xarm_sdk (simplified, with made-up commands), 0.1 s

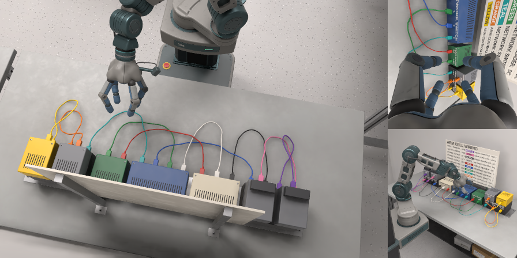R 523 -135 216, 64 -1 -77, 53 -72 45, 71, tips 0 -45 157, 44 0 157, 0 45 157, -45 0 157. Base. Camera 927 152 1248, -33 -5 -94, -17 98 1
arm.set_servo_cartesian([522.6, -134.8, 216.4, 149.4, -27.1, 51.5])
arm.set_gripper_position(375)
arm.move_thumb(0.0, -44.7, 157.0)
arm.move_index(44.5, 0.0, 157.4)
arm.move_middle(0.0, 45.0, 157.1)
arm.move_ring(-44.8, 0.0, 157.1)
base.move(0.0, 0.0, 0.0)

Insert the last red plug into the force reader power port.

finish()
